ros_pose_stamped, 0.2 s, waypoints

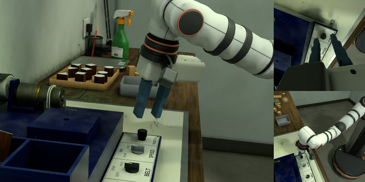R 515 -469 850, 7 -23 -97, -98 16 -10, 30. Camera 986 101 1091, -60 -75 -26, -79 61 7
pose: {position: {x: 0.5155, y: -0.4693, z: 0.8504}, orientation: {x: 0.641, y: -0.759, z: 0.109, w: 0.048}}
gripper: {position: 0.0298}

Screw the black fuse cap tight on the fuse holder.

pose: {position: {x: 0.5047, y: -0.4694, z: 0.8633}, orientation: {x: 0.637, y: -0.758, z: 0.132, w: 0.040}}
gripper: {position: 0.0398}
